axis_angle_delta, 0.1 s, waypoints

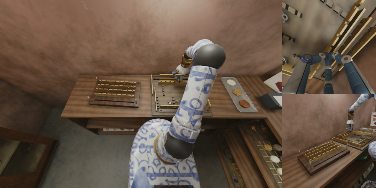R 570 -162 91, 0 0 -100, 100 0 0, 0, tips 0 -8 144, 3 1 144, -7 2 143. Base. Head 0 57. Camera 10 151 728, 54 0 -84, 0 -100 0

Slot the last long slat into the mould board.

position: -0.2 0.8 1.8; rotation: -0.01 0.09 -1.00 0.9; gripper: 3.1; thumb: 0.0 1.2 -0.9; index: -1.6 -0.9 -1.7; middle: 1.5 -0.7 -1.5
base: 0.0 0.0 0.0
head: 0.1 0.0
